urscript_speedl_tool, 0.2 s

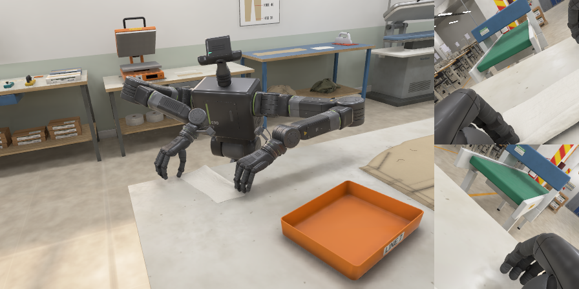R -193 534 1002, -17 96 -23, -75 -27 -60, 41, tips 16 19 124, 21 75 126, 4 75 125, -13 75 122, -27 77 109. L 40 536 903, -38 92 -10, 74 37 56, 0, tips 14 -36 125, 21 -51 126, 4 -51 126, -13 -47 122, -27 -48 109. Camera 1407, -2 39 92, 100 6 0

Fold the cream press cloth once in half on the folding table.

speedl(in_tool([-0.024, -0.015, -0.007, 0.00, 0.00, 0.00]), a=5) # right
rq_move(132) # right
set_thumb([0.000, 0.000, 0.000]) # right
set_index([0.000, 0.000, 0.000]) # right
set_middle([0.000, 0.000, 0.000]) # right
set_ring([0.000, 0.000, 0.000]) # right
set_little([0.000, 0.000, 0.000]) # right
speedl(in_tool([0.000, 0.000, 0.000, 0.00, 0.00, 0.00]), a=5) # left
rq_move(255) # left
set_thumb([0.000, 0.000, 0.000]) # left
set_index([0.000, 0.000, 0.000]) # left
set_middle([0.000, 0.000, 0.000]) # left
set_ring([0.000, 0.000, 0.000]) # left
set_little([0.000, 0.000, 0.000]) # left
